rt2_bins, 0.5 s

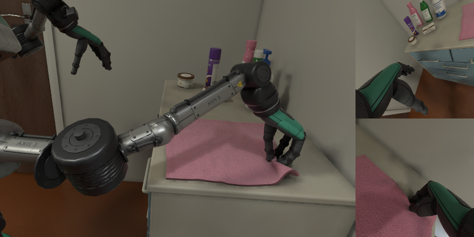R 671 -612 171, 1 0 -100, 72 -69 0, 2, tips 15 36 126, 22 53 126, 3 52 127, -13 47 121, -28 50 109. L 513 -40 264, 0 0 -100, -100 0 0, 96, tips 15 12 123, 21 -106 124, 4 -106 125, -13 -107 122, -28 -104 102. Camera 125 -802 494, 66 62 -43, 71 -70 8

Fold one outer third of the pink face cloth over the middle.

0 107 145 146 128 128 128 255 133 158 112 126 110 119 129 119 124 128 128 128 128 128 128 128 128 128 128 128 128 0 128 128 128 128 128 128 128 128 128 128 128 128 128 128 128
